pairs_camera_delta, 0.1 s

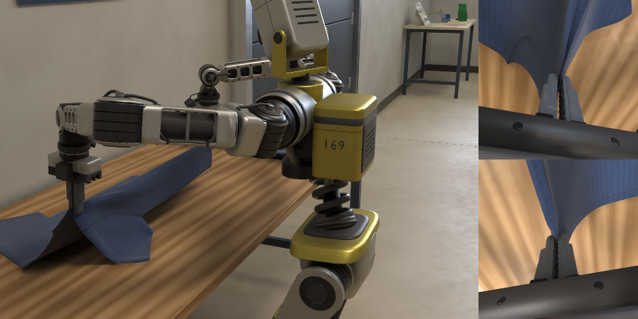R -101 -59 1926, -5 95 31, -90 -18 39, 3. L -368 106 1380, -5 95 32, 90 18 -39, 5. Base. Camera 1457, -1 -96 -29

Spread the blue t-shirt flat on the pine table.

R: position x=-12 y=-21 z=+0 rotation rx=+0.4 ry=-0.3 rz=+0.8 grip=-3 | L: position x=-13 y=-21 z=+0 rotation rx=+0.2 ry=-0.5 rz=+0.8 grip=-2 | base forward=+0 left=+0 turn_left=+0.0
